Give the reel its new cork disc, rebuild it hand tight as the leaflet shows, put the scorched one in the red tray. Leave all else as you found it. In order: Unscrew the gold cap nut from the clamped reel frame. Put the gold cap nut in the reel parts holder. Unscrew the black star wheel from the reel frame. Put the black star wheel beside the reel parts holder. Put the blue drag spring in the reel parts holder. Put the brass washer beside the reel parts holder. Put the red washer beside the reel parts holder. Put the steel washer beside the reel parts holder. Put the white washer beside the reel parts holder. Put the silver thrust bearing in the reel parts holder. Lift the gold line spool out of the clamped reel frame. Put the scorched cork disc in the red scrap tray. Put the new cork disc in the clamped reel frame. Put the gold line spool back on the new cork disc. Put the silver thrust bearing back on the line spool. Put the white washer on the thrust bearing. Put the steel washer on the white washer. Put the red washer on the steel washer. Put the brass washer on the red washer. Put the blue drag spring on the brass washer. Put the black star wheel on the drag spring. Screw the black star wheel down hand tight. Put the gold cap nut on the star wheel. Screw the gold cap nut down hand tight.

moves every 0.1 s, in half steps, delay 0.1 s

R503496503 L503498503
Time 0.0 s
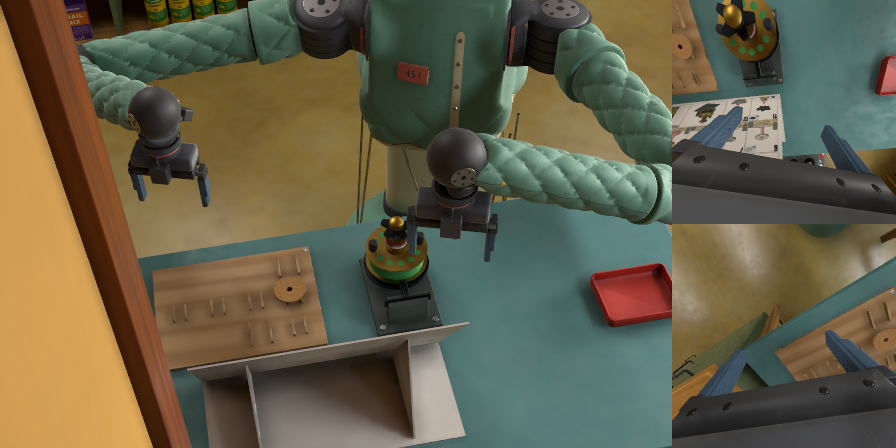C549 R407847569501600498599499484110e345845664 L530823514500600499599499486110e640821544

R506496500500502500500 L506498503500502500500
R510494498500504500495 L510500504500504500495e506492503
R523490494500510500500e507498473 L520502505500508500500e520480511
R537486488500518500491e509494459 L531502508500514500495e534474516
R548482482499524501500e513494446 L541504509499520501500e541476520
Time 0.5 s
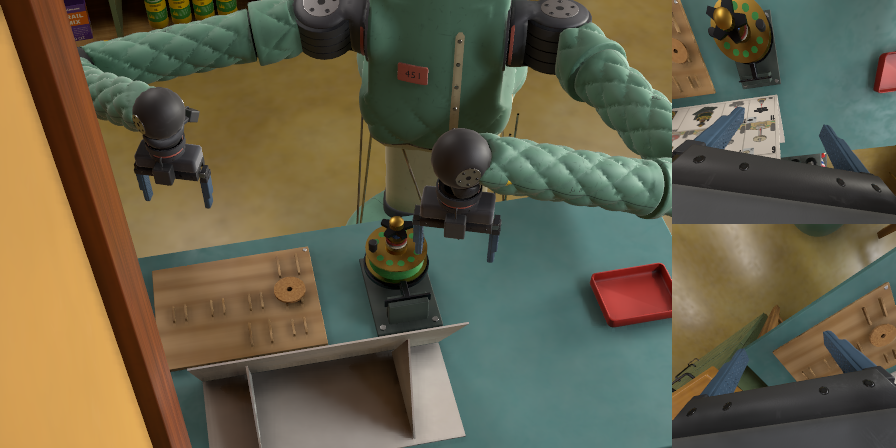C549 R412846568501600498597499476100e346844659 L534824515501600499598499479100e646817547

R552482478499526501495e514490442 L545504508499524501495e544474523
R555482478500528500500e516482443 L548508510500524500500e546478525
R555482480500530500495e515466450 L547508512500524500495e544478526
R553482482500530500500e513456457 L547510512501524501500e543478527
R555480478499528499495e516452454 L550508512501524501495e543480527
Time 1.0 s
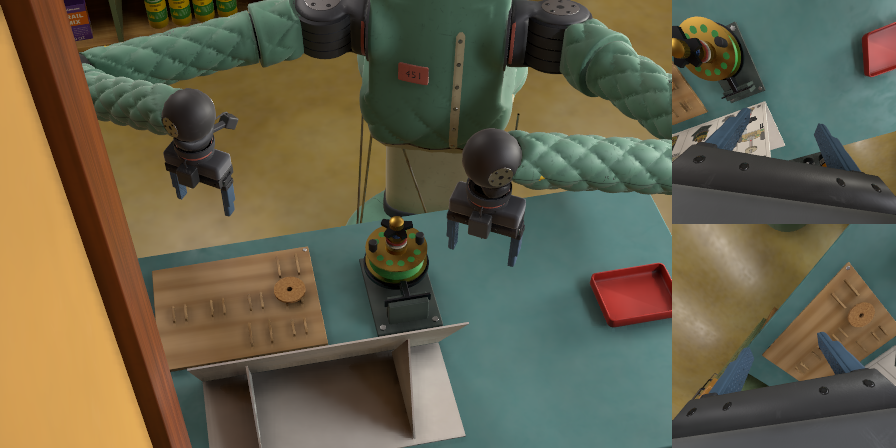C549 R426842562499600498587500450090e350836647 L546828517500600499590500457090e661809555

R553480476499528499500e519450457 L548506510500524500500e540480527
R555482478500528500495e520446459 L548510510500524500495e539480529
R553482479500528500500e520444461 L547508509500524500500e534492525
R553480479499528499496e523446458 L544506509500524500496e530506518
R549482481499526499500e525466457 L543506508500522500500
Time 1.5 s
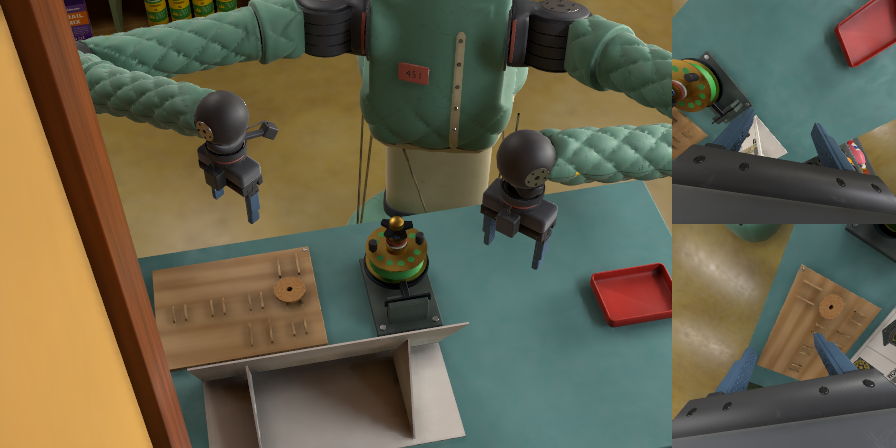C549 R441837555499600498570499429076e355820637 L559830520500600499578500437076e673805564

R546484483500524500500 L540506508500520500500
R537488488500520500500 L531504508500516500500
R524488492499512499500 L523500505500510500500
R513492498 L510500504
R504496501500502500500 L503498503500502500503
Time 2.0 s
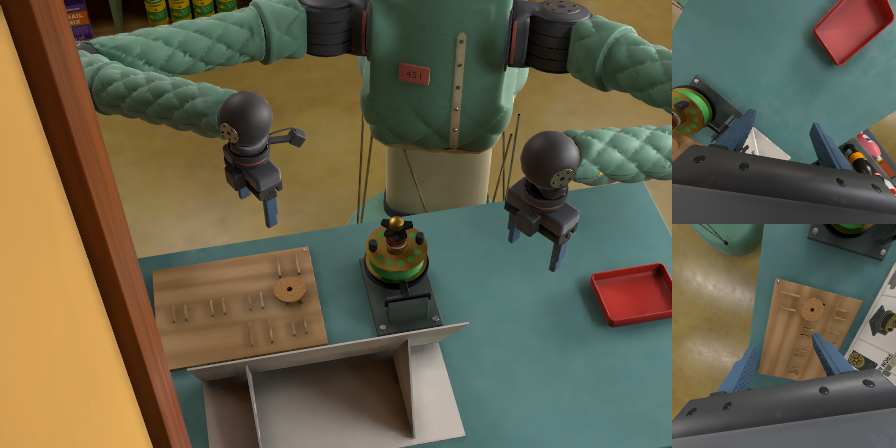C549 R449835552499600498559499419076e358817630 L566832521499600499569500428076e679809567

hold
hold
L501498501500500500496
hold
hold
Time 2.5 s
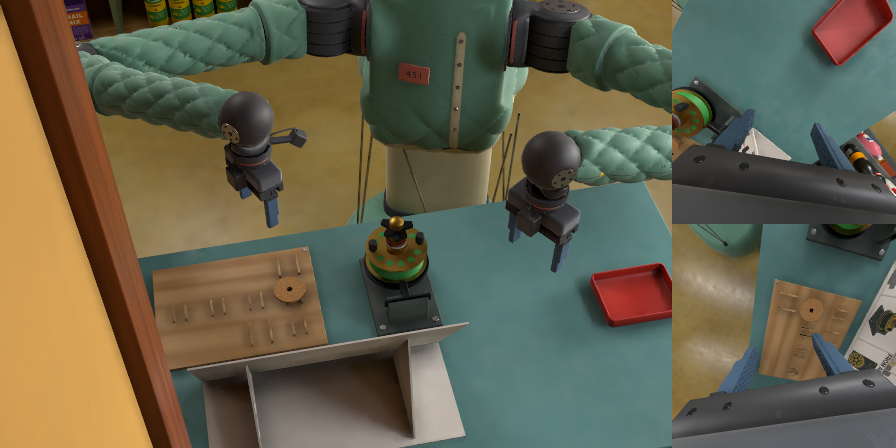C549 R449835552499600498558499419076e359817630 L566832520499600499569500428075e679809567

hold
hold
R503494503 L502496504
R503494506 L502494504
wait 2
R501496501
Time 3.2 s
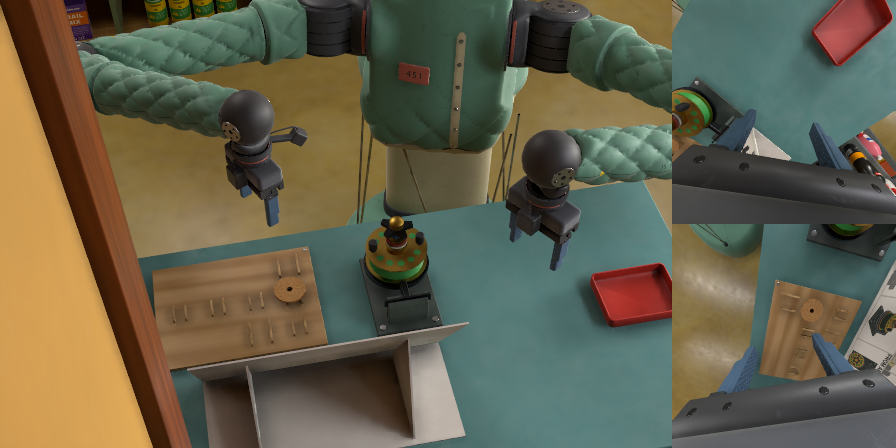C549 R449835552499600498558499419076e359817630 L566831521500600499569500428075e679809567

hold
R504496501500502500500
R507496501500506500503
R514496500500512500500
R521496498500522500494
R528494497499530501500
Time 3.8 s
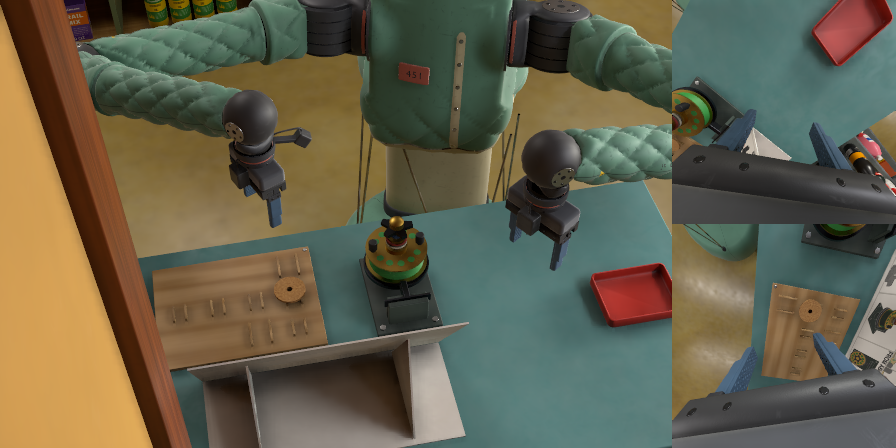C549 R452834551499600499550499413072e360816628 L566831521500600499569500428075e679809567

R532492498499534501500
R535492498500536500500e518486473
R535494498500536500497e519484471
R538492498500536500507e521486470
R540490499499538499500
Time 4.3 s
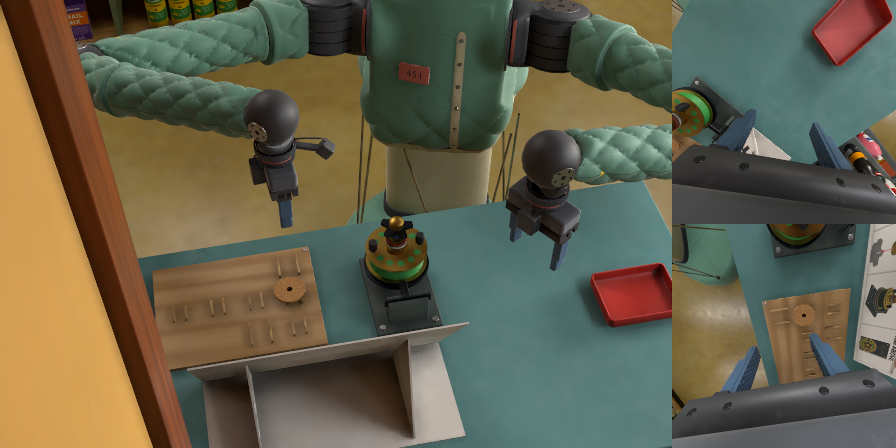C549 R462833550498600499518500402069e364811621 L566831521499600499569500428075e679808567

R538490498499538499500 L500498503
R537490496500536500497
R538490498500538500500
R537492499500536500500
R534492499500536500500e522484474
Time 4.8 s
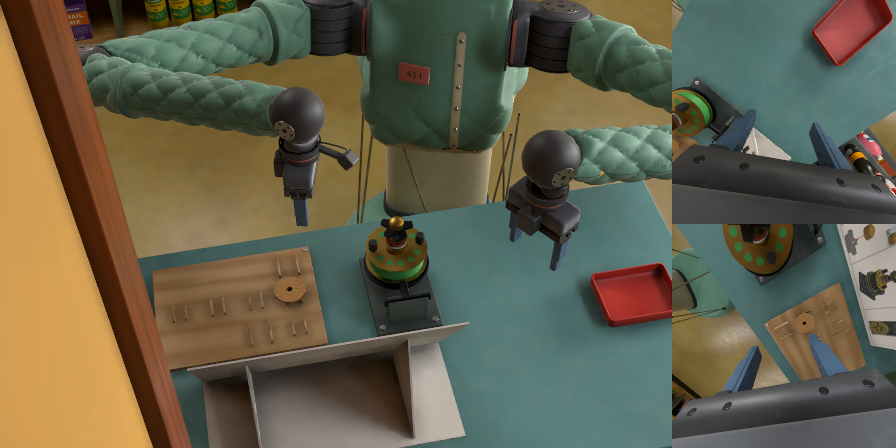C549 R472831549498600500482499402066e370807615 L567832521499600499569500428075e679809567

R535492501500538500500e524482475
R537492499499538499500e524484475
R535494498500536500496
R537492496500538500500
R535494498500538500495
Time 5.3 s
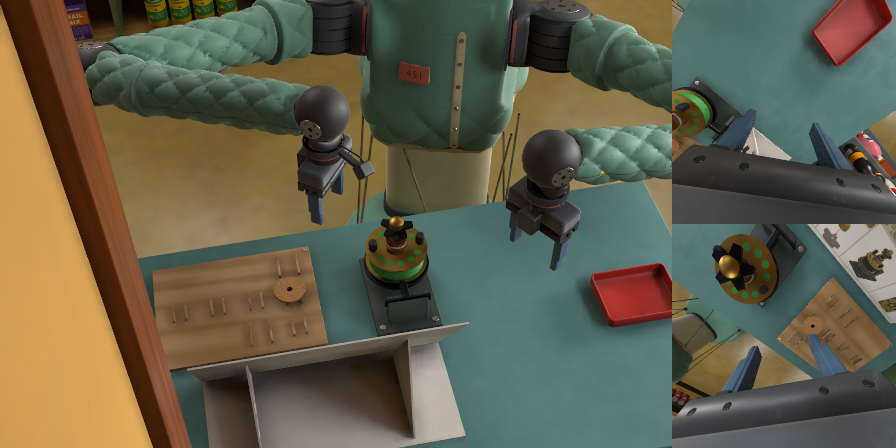C549 R484830548498600501445499416061e376801609 L567832521499600499569500428075e679808567

R535494498500536500500
R535492498499536499500
R534492499499534499500
R528492499500530500500e524484481
R521494498500522500500
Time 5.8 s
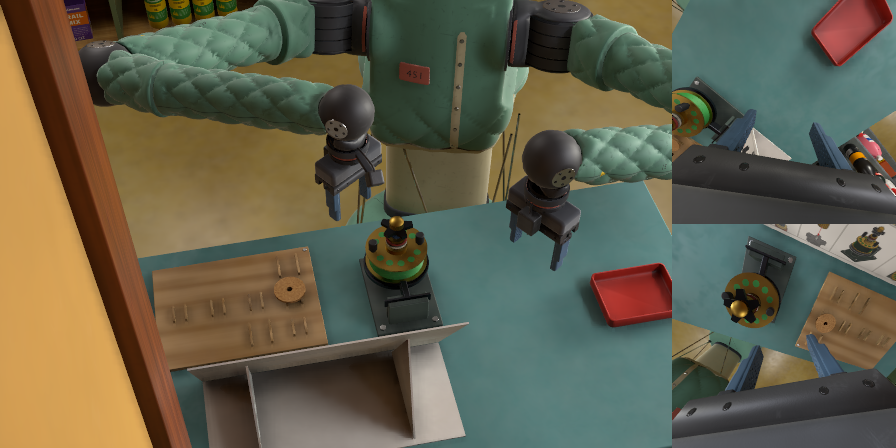C549 R492829546498600501423499436061e382796604 L567832521499600499569500428075e679808567

R514494500500514500503
R504496501500508500500
R500498503
R499498504499500499496
hold
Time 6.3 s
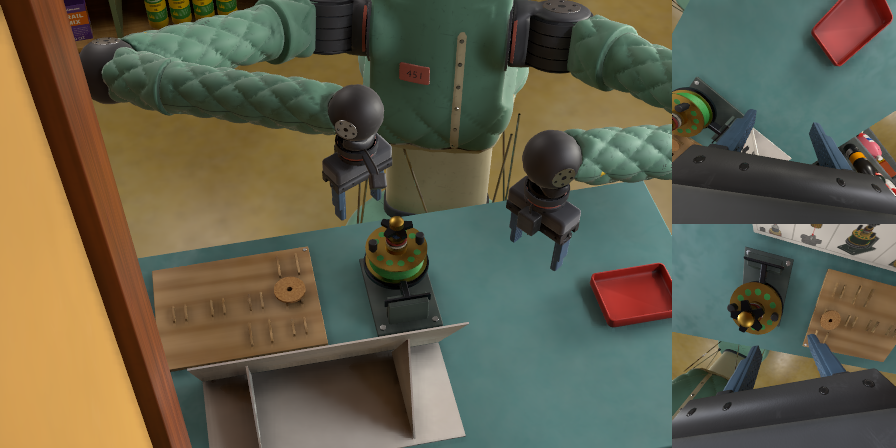C549 R494828546498600501419499442060e383794604 L567832521499600499569500428075e679808567

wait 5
R497498503
hold
hold
R499498501500500500503
R501498501500504500500
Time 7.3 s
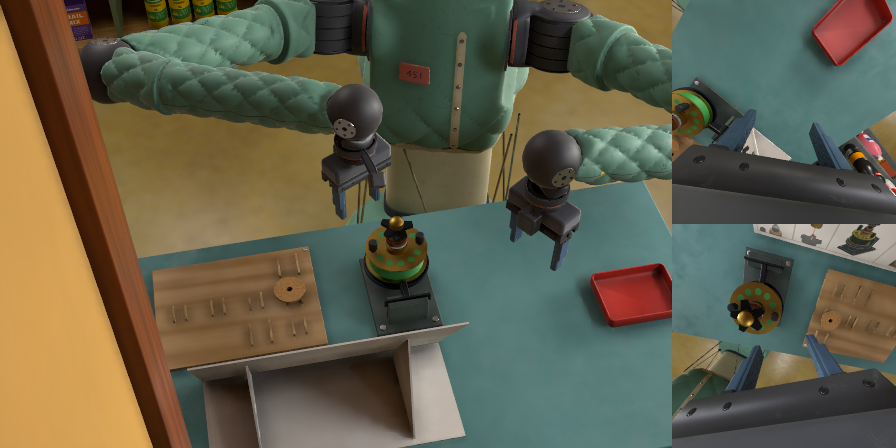C549 R494828546498600501419499442060e383795604 L567832521499600499569500428075e679808567

R503498503500508500500
R506498503500516500494
R511500503500524500492
R517500502500530500500
R520500502500534500500
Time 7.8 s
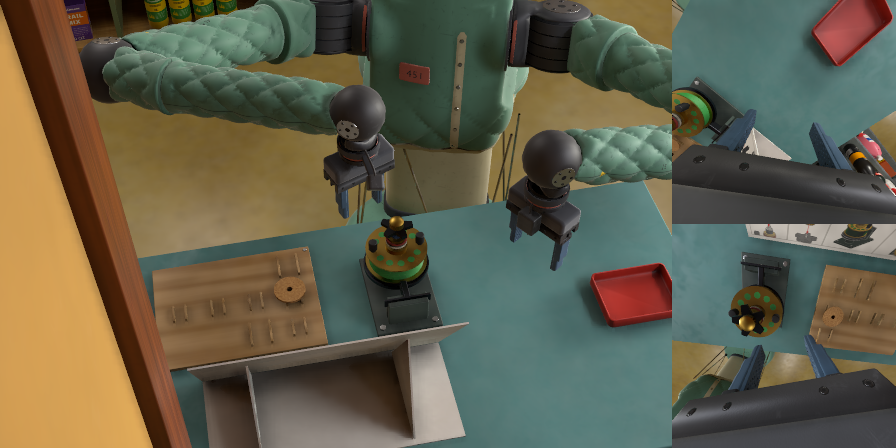C549 R496829546498600502411499455055e385793603 L567832521499600499569500428075e679808567

R518502501500534500500
R518504501500534500497
R517502502500534500500e517486491
R517500502499536501500
R517500502499534501500
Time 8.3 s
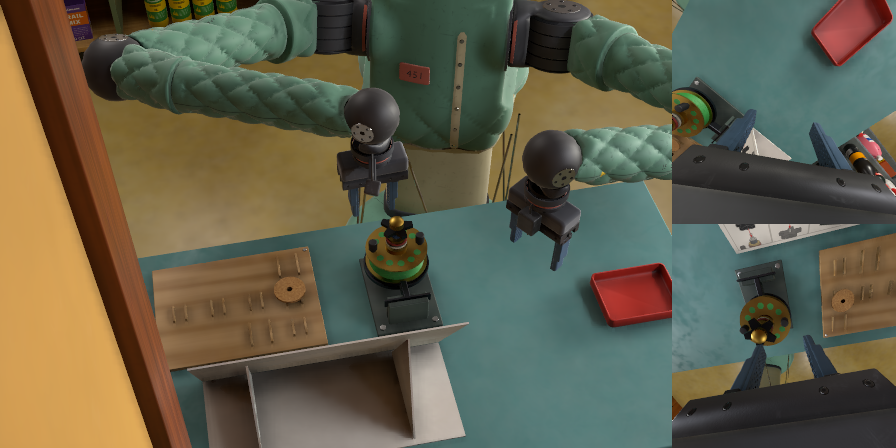C549 R501830545499600502401499486052e389788601 L567832521499600499569500428075e679809567

R517502502499534499496
R517502502499534499500
R517502502500534500500
R517502502500534500500
R517502502500534500496
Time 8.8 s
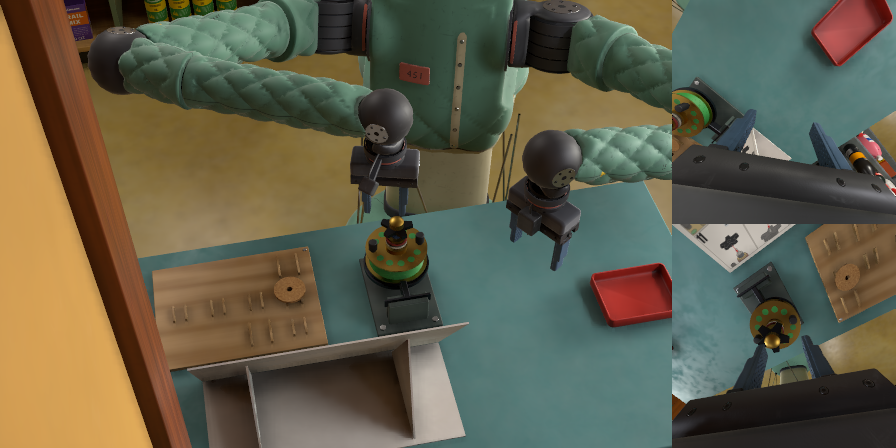C549 R507832545499600502403499522048e393785599 L567832521499600499569500428075e679809567

R514502503500536500500
R511504503499534499500
R506506503499534499500
R503508503500534500500e508492497
R501508501500530500500
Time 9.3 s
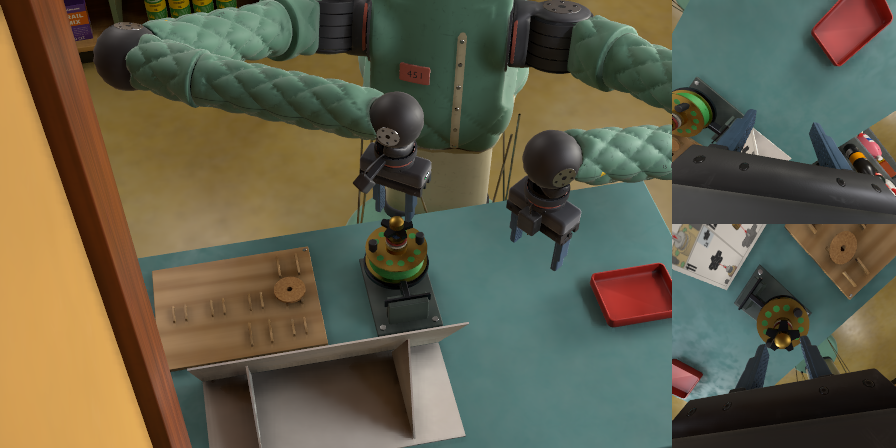C549 R510833545500600502414499551044e395781599 L567832521499600499569500428075e679809567

R500506503500526500503
R497504503500518500500
R497502503500512500500
R497500503500506500494
hold
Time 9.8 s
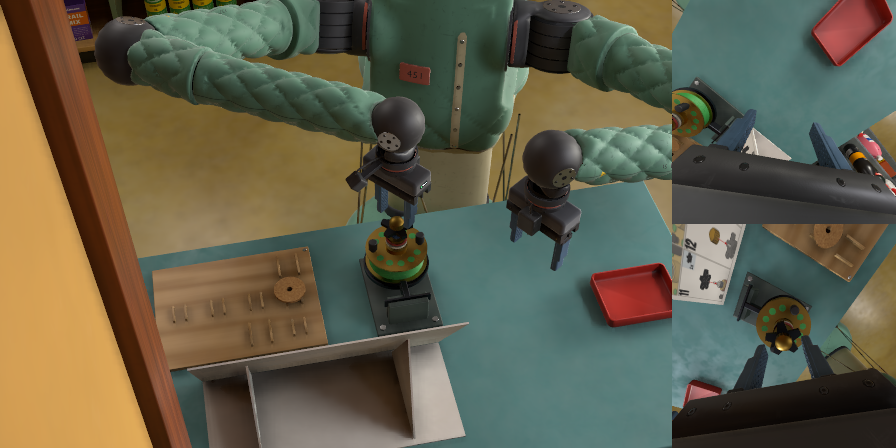C549 R510835545500600502425499566047e396780600 L567832521499600499569500428075e679809567

R499496501
hold
hold
hold
R497498503499504499500
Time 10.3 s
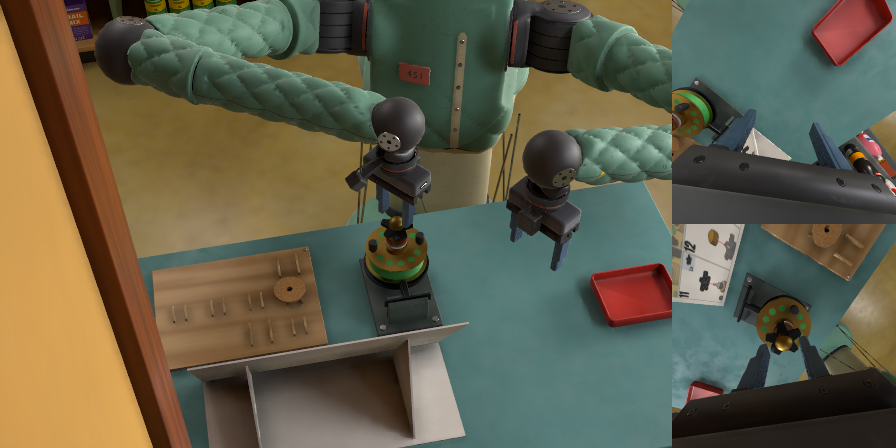C549 R510835544500600502425499566042e396780600 L567832521499600499569500428075e679809567

R500500503499510499500
R500502503500518500503
R499504501500526500500
R499504501500532500495
R499504504500534500494
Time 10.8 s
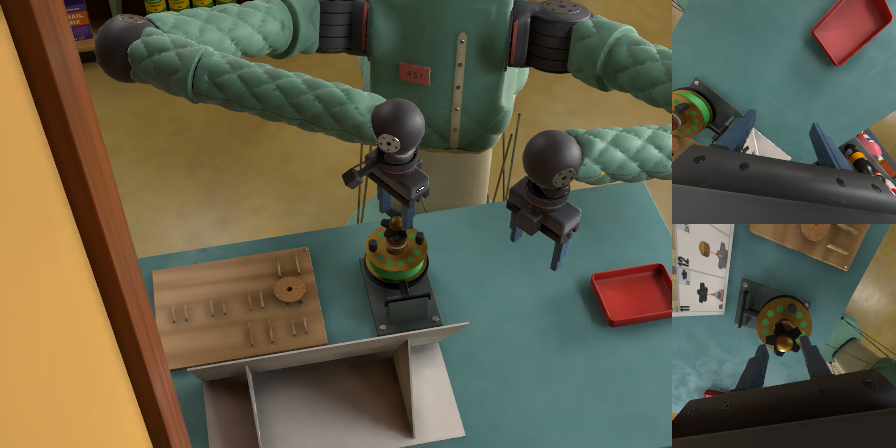C549 R510837544501600502442499582040e396779600 L567832521499600499569500428075e679809567

R499506504500536500500
R500506503500538500500
R500506503500538500500e507490498
R500506503500538500500
R500504503499536499500
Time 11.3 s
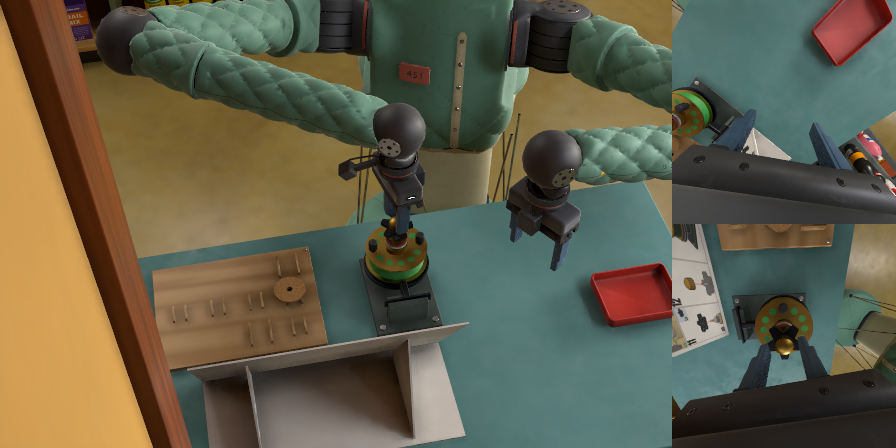C549 R510839544501600502471499596039e397775601 L567832521499600499569500428075e679808567

R499506504499536499497
R497504503500534500500
R497502503500530500500
R499500501500520500500
R497502503500512500500
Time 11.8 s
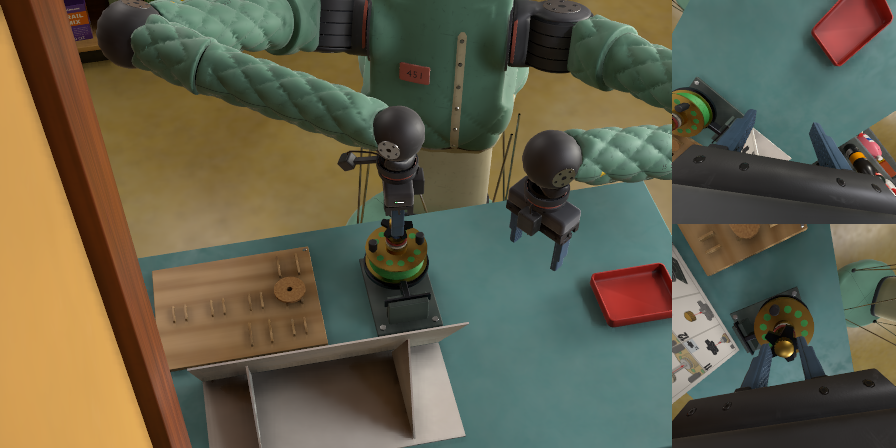C549 R510841544502600501501499600036e398773603 L567832521499600499569500428075e679808567

R497500503500506500500
hold
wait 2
R500498503500500500494
R500498503500500500464
R500496503
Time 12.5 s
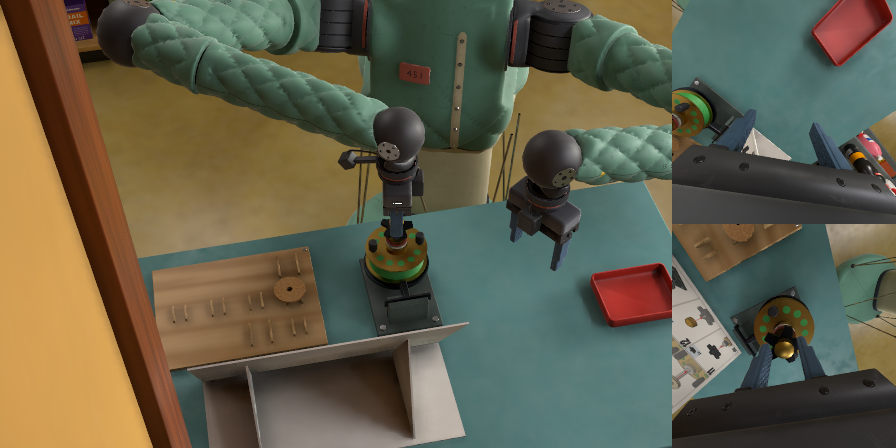C549 R510841545502600501502499600036e398773603 L567832521499600499569500428075e679808567

hold
hold
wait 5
R500496503500496500500
R500496503500492500500
R499498504499486499500
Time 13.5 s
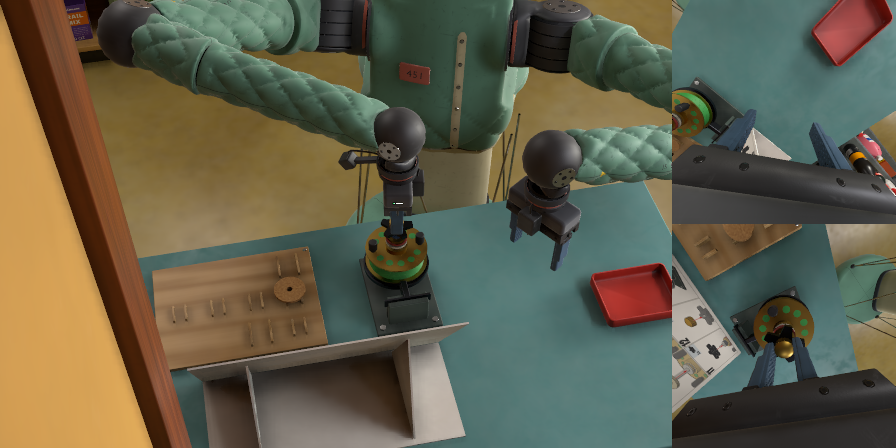C549 R510841545501600501500499600024e398773602 L567832521499600499569500428075e679808567

R499498504499482499500
R499498504500478500500
R499496504500472500500
R499498504501468499500
R499498504501464499500e500518489
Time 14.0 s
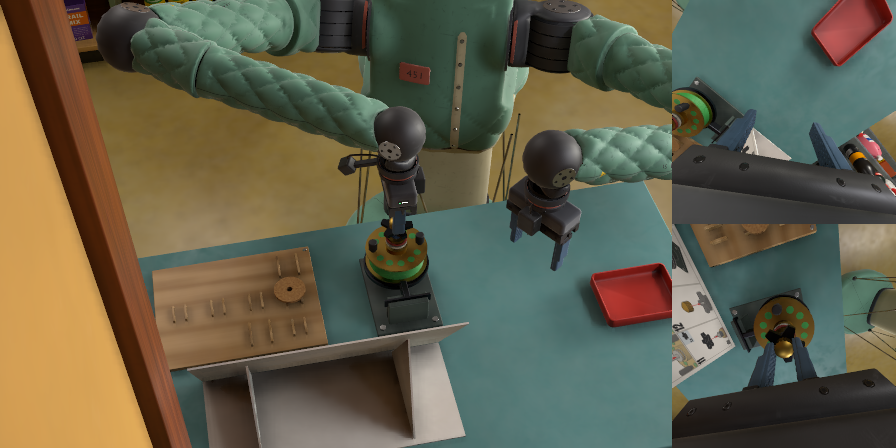C549 R510841545502600501481499598024e397776601 L567832521499600499569500428075e679808567

R499498504500464500500
R497498503500466500500
R497498503500474500500
R497498503500482500500
hold
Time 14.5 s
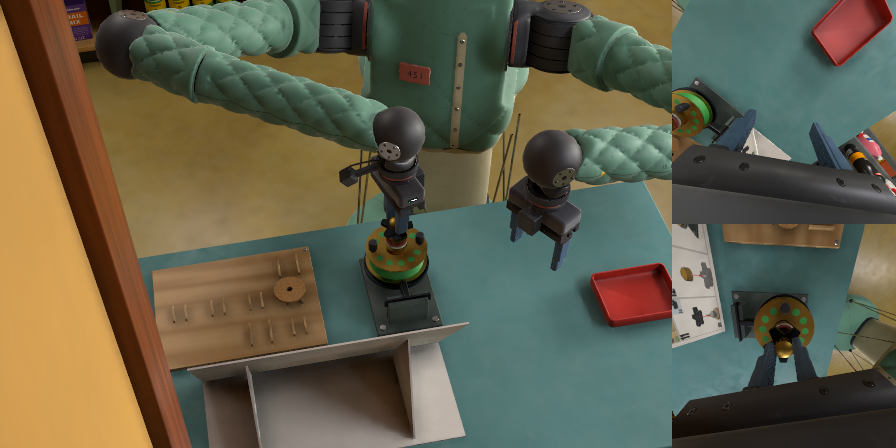C549 R510841545501600502455499589024e396778600 L567832521499600499569500428075e679808567

hold
R497498503500492500500
R497498503500484500500
R497498503500472500500
R497498503500460500500
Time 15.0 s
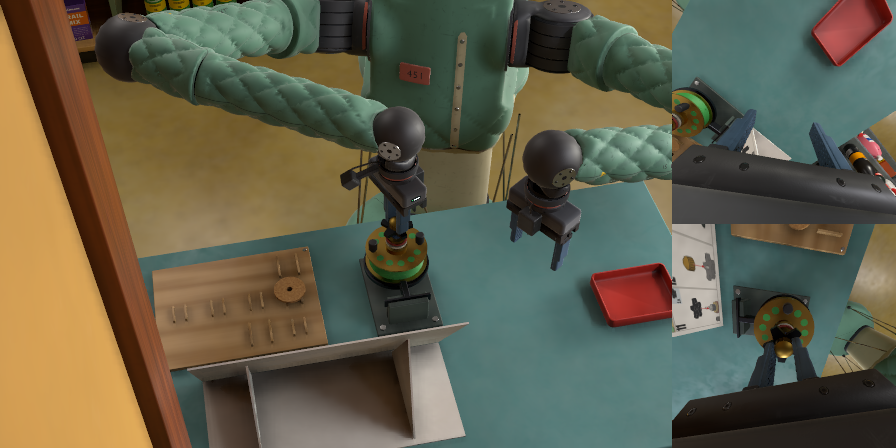C549 R510841545501600502442499582024e396780600 L567832521499600499569500428075e679808567

R497498503500442500500
R497498503500428500500
R497498503500418500500e501532482
R497496503500416500500
R497496503500414500500
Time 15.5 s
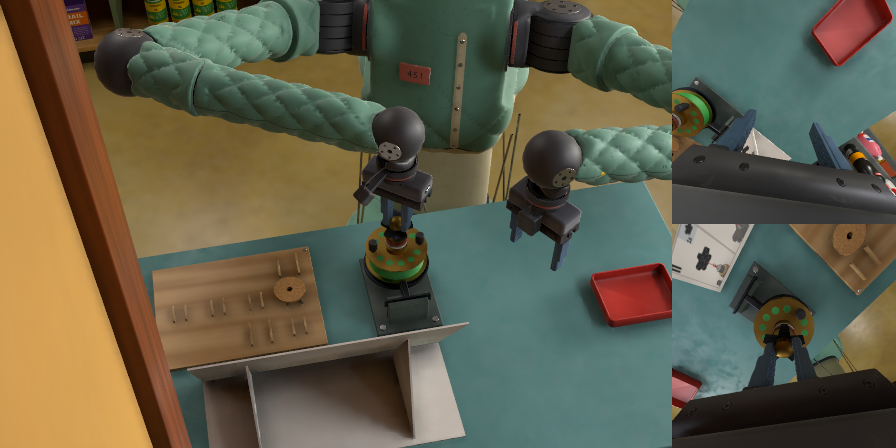C549 R511841545500600502406499534024e394787597 L567832521499600499569500428075e679808567

R497496503500414500500
R497496503500412500500e501534482
R497496503500412500500e502530483
R497496503500412500500
R497496503500414500500
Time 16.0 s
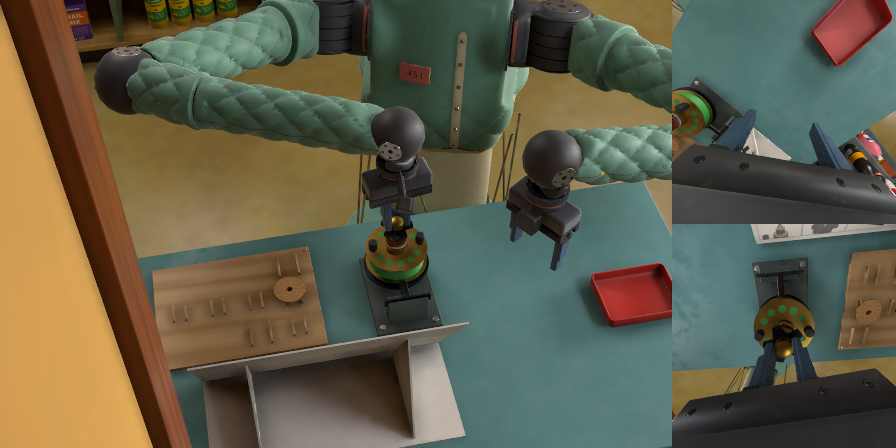C549 R511841546498600501416499446024e393795594 L567832521499600499569500428075e679808567

R497494503500412500500
R499494501500412500500e504530484
R499494501500414500500e505528486
R499494501500412500500e505532486
R499494501500410500500e505532486
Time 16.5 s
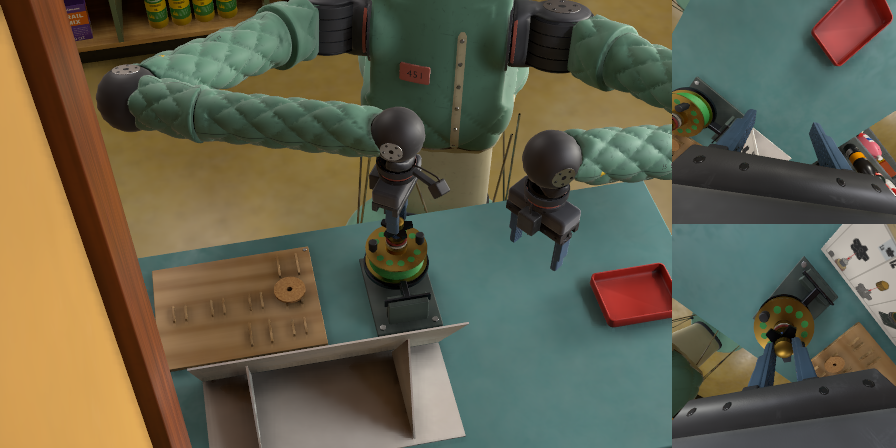C549 R510841546498600500484499401024e393802591 L567832521499600499569500428075e679809567

R500494503500414500500e505530486
R500494503500414500500e504532484
R499494501500412500500e505532486
R499494501500412500500e504530487
R499494501500412500500e504532487
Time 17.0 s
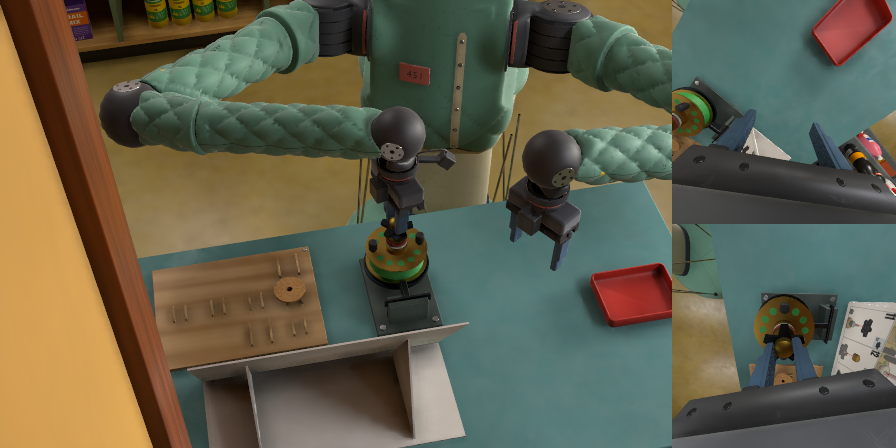C549 R509841546499600498562499422024e394809588 L567832521499600499569500428075e679809567

R500494503500412500500e505526489
R500492503500414500500e503496500
R497492503500414500500e500490503
R497492503500412500500e501510496
R497492503500412500500e504522490
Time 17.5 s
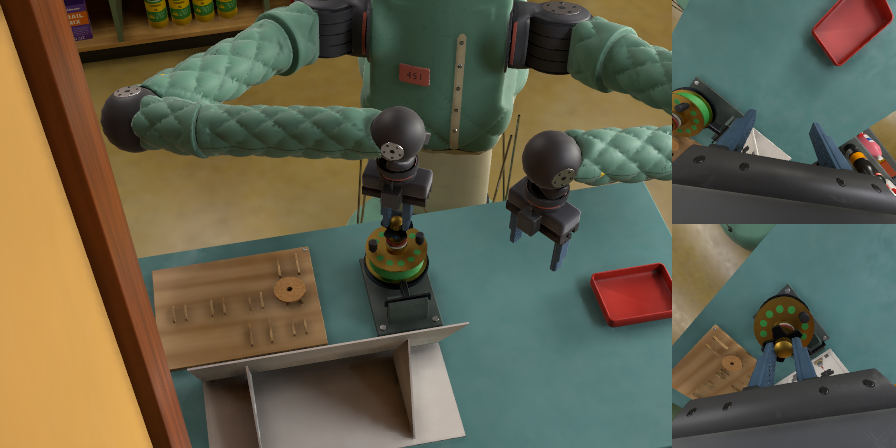C549 R509841546501600498600499494024e394810588 L567831521499600499569500428075e679809567

R497492503500414500500e501494499
R499492504500418500500e501488501
R499492504500426500500e504508496
R497492503500436500500e505520491
R497492503500452500500e505518491
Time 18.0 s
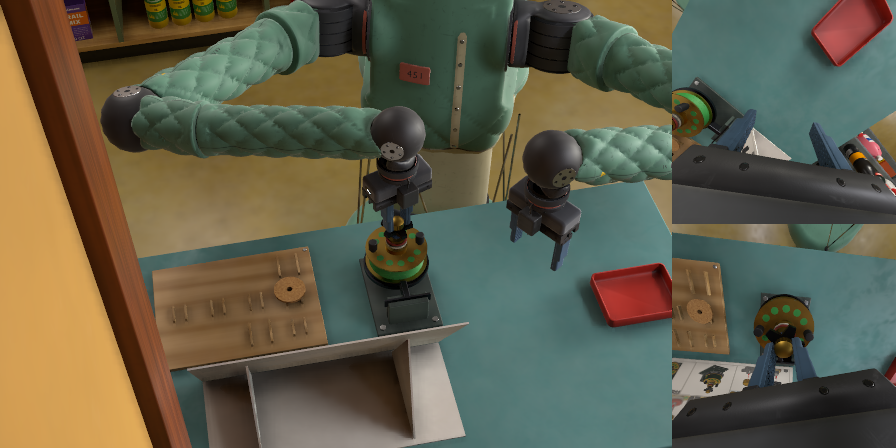C549 R509841545502600499581499558024e394811588 L567832521499600499569500428075e679809567

R497492503500468500500e504514493
R497494503500480500500
hold
R497494503500498500500
hold
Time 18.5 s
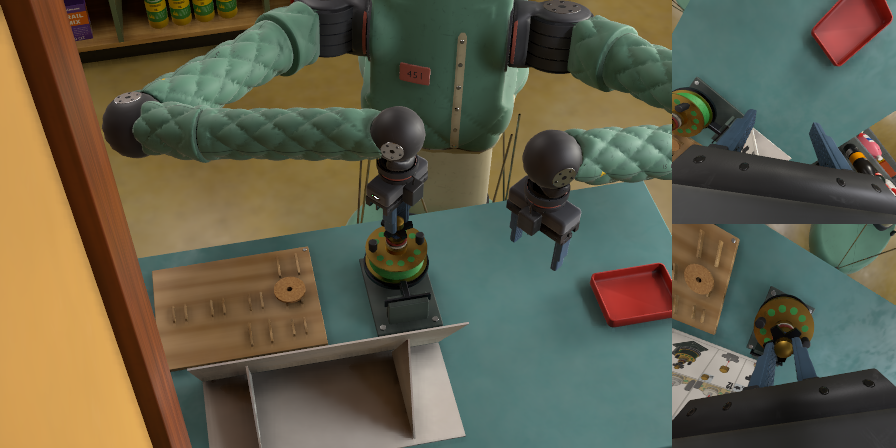C549 R509841545502600499566499576023e394812587 L567832521499600499569500428075e679808567

hold
R497492503
hold
R497490503
hold
hold
R497492506
R497494506500502500514
R499494504500502500512
R497496503
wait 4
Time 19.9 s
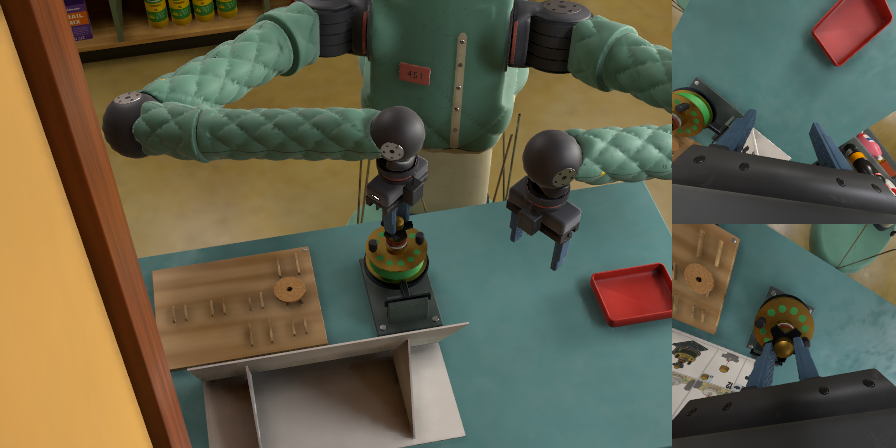C549 R509840545502600499566499575035e394812587 L567832521499600499569500428075e679808567

hold
R500498503
R500498503500508500500
R499496504500518500500
R497496503500534500500
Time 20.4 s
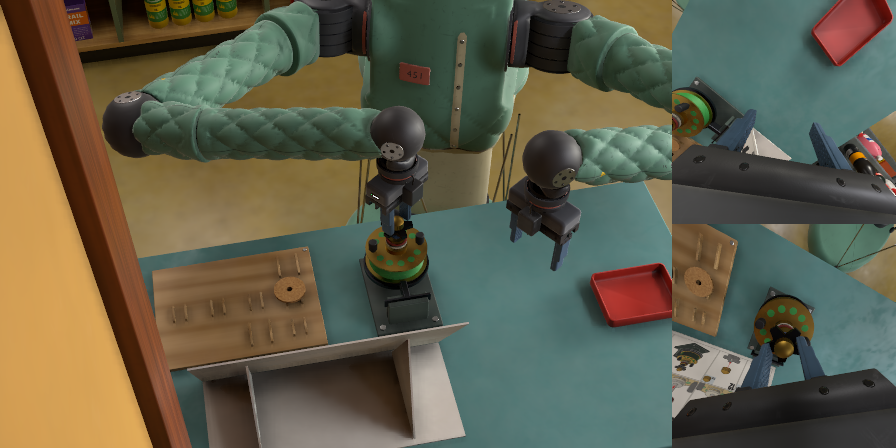C549 R509840545502600499573499568035e394812587 L567832521499600499569500428075e679809567

R499498501500550500500e501490501
R499498501500572500500e502484504
R499498501500588500500e502482504
R499496501500596500500e500480506
R499496504500600500500e500478506
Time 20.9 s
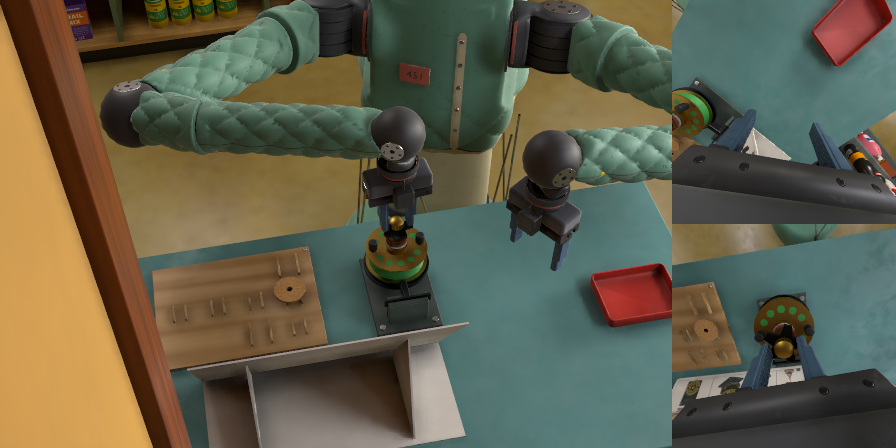C549 R509841545501600498600499508035e394806589 L567832521499600499569500428075e679809567

R497496503500604500500e500480506
R499496501499604499500e502478507
R499498501499602499500e503478506
R500496503500604500500e503476506
R500496503500604500500e506474506
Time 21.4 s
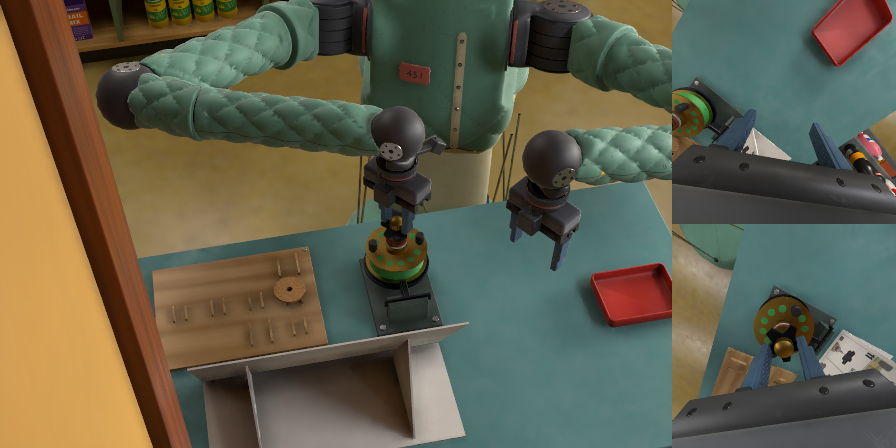C549 R510840546499600499554500416035e394797592 L567832521499600499569500428075e679808567

R500498503500604500500e504476507
R497498503500602500500e504476507
R497498503500604500500e506474508
R497496503499602499500e506474508
R499496501497602500500e507474507
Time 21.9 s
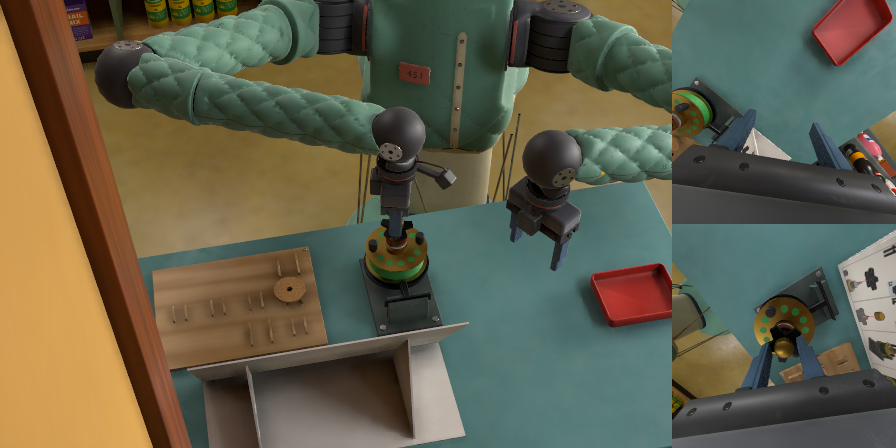C549 R510841546498600500468499405035e394788596 L567832521499600499569500428075e679808567

R500496503500602500500e510472507
R499498504500604500500e511470508
R497496503500602500500e510470510
R499496501500602500500e511470508
R497496503500604500500e513468510
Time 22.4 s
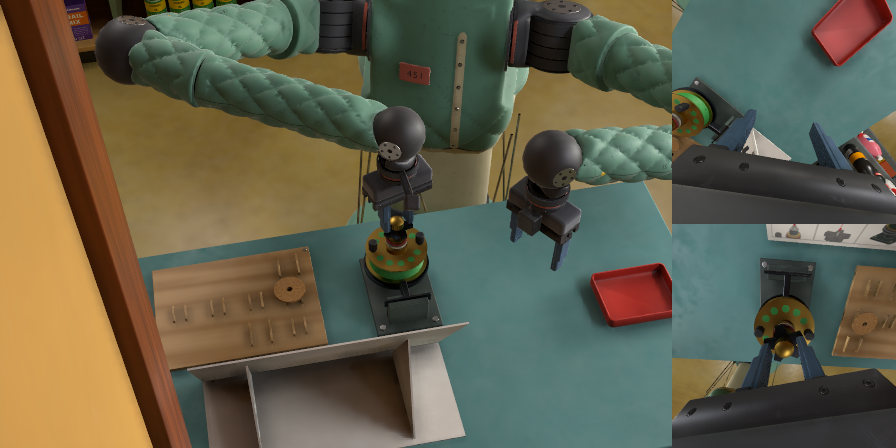C549 R511841545499600502401499484035e396778600 L567832521499600499569500428075e679809567

R499496501500604500500e514466511
R499498501500602500500e516466510
R499498501499604501500e519466510
R499496504499604501500e520462511
R499496504500602500500e521462512
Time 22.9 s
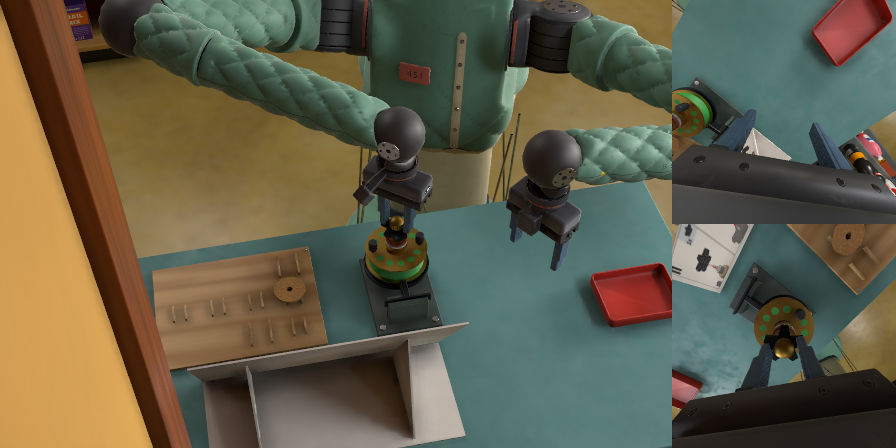C549 R510841545501600502432499573035e400766606 L567832521499600499569500428075e679809567

R499496501500598500500e523464511
R499498501500592500500e524466509
R499496501500578500500
R497496503500560500500
R497498503500542500500
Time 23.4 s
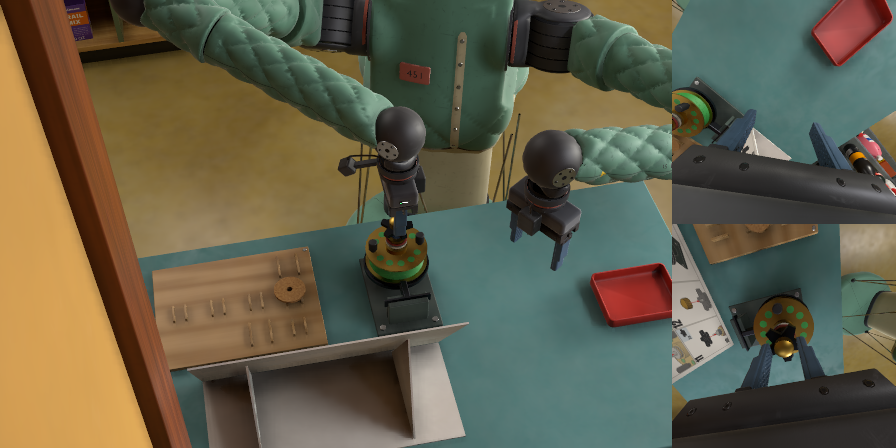C549 R510841545502600502498499600035e405756611 L567832521499600499569500428075e679808567

R499496501499524499500
R499496501500510500500
hold
hold
R499498501497500500465
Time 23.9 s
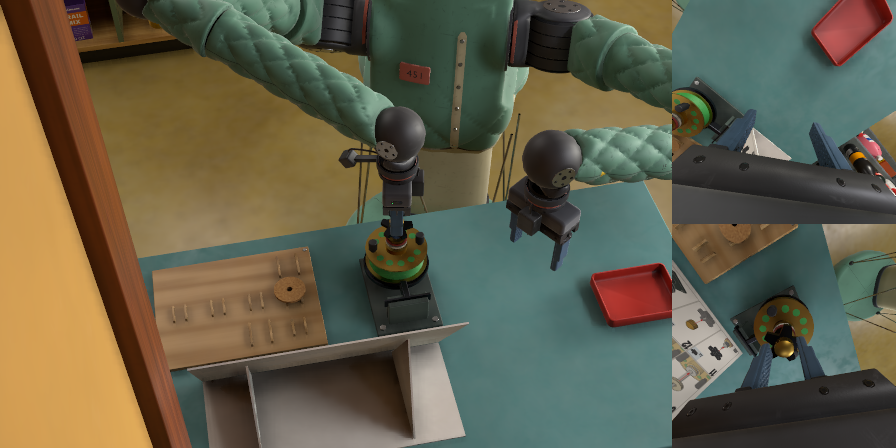C549 R510840544502600501506498600035e406754611 L567832521499600499569500428075e679808567

hold
R497498503500500500500
hold
hold
hold
R497498503500492500500
